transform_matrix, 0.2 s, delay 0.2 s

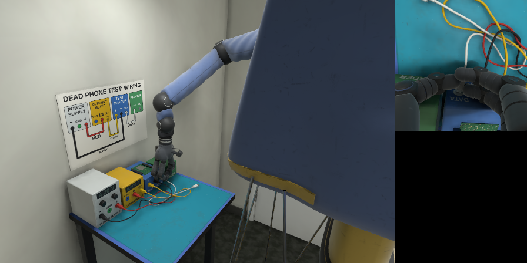R 618 -112 48, 1 7 -100, -14 99 7, 0, tips 0 -13 161, 15 0 156, -15 14 161. Camera -67 614 660, 53 -77 -35, -82 -57 1
matrix: -0.990 -0.137 0.011 0.618 -0.136 0.988 0.072 -0.112 -0.021 0.070 -0.997 0.048; gripper: 0.000; thumb: 0.000 -0.013 0.161; index: 0.015 0.000 0.156; middle: -0.015 0.014 0.161

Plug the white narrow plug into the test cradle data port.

matrix: -0.990 -0.137 0.012 0.622 -0.136 0.988 0.073 -0.112 -0.022 0.070 -0.997 0.049; thumb: 0.000 0.004 0.150; index: 0.015 -0.005 0.153; middle: -0.015 -0.007 0.149
